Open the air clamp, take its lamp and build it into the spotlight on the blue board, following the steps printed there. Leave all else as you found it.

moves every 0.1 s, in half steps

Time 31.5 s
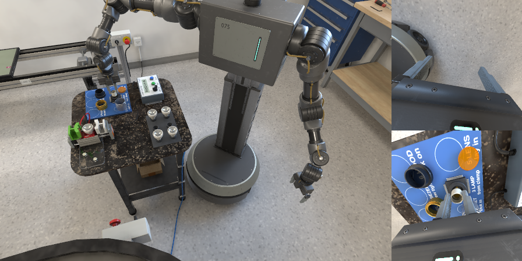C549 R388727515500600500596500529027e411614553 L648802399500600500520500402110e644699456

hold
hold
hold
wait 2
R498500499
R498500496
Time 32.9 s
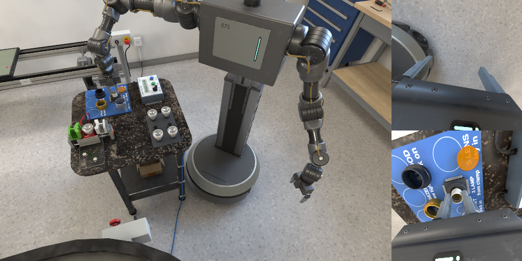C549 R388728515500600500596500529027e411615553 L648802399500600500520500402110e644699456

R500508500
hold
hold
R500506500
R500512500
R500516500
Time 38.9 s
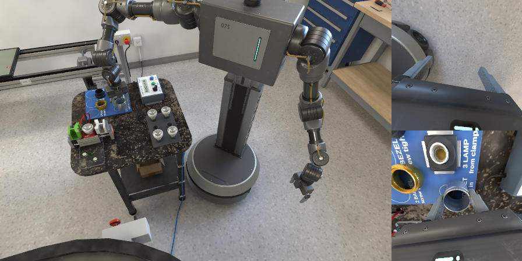C549 R401732497500600500587500549057e407621543 L648802399500600500520500402110e644699456

R500500500
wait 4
R500478500
R498458503
R488442516500498500500
R476444537500496500500
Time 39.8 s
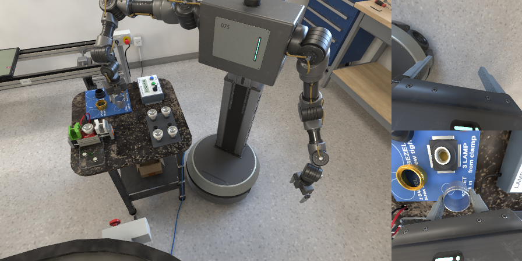C549 R400727498500600500587500549057e408618546 L648802399500600500520500402110e644699456

R461456560500492500500
R449472572500490500500
R452494567500490500500
R463510553502492501500
R478524531
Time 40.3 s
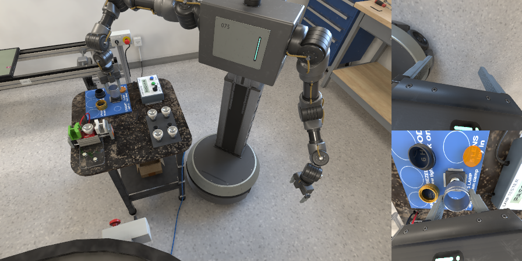C549 R391720512500600500583500555057e412612555 L648802399500600500520500402110e644699456

R488526516
R495520504
R500508504
hold
hold
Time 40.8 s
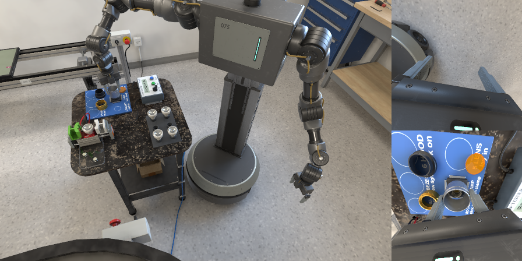C549 R388724515500600500583500556057e411613554 L648802399500600500520500402110e644699456

hold
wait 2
R499500497
R500500496
hold
hold
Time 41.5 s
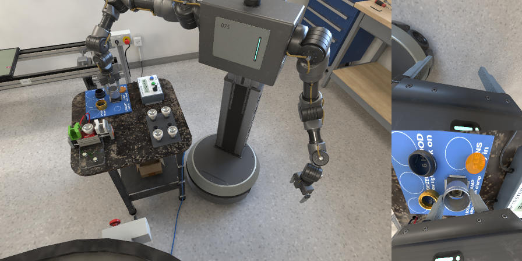C549 R388724515500600500583500556057e411613554 L648802399500600500520500402110e644699456

hold
R500502500
R500508500
R499512502
R499512502
R500506500
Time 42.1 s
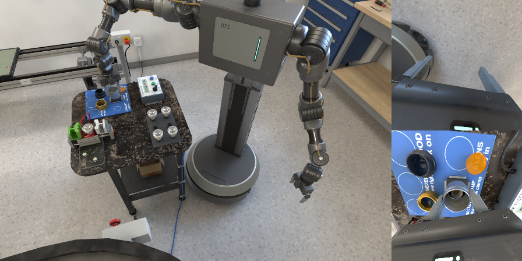C549 R388726515500600500583500556057e411614553 L648802399500600500520500402110e644699456

hold
hold
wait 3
R501500503
hold
R501500503
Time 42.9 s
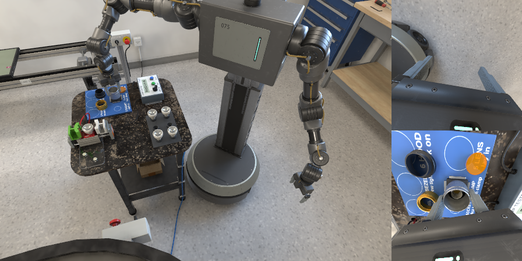C549 R388727515500600500583500556057e411614553 L648802399500600500520500402110e644699456

hold
hold
R501502503
R501506503
R499510502500522500500
R500508500500562500500
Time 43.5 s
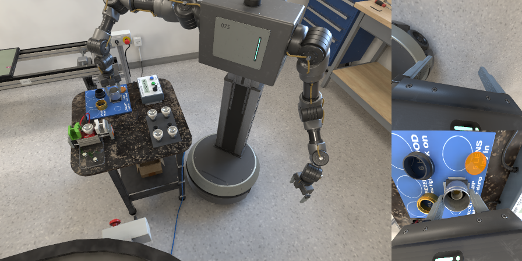C549 R388728515500600500587500549057e411615553 L648802399500600500520500402110e644699456

R500504500500594500500
R502504501500608500500
R502502501500608500500
R502502501500608500500
R502502501500608500500
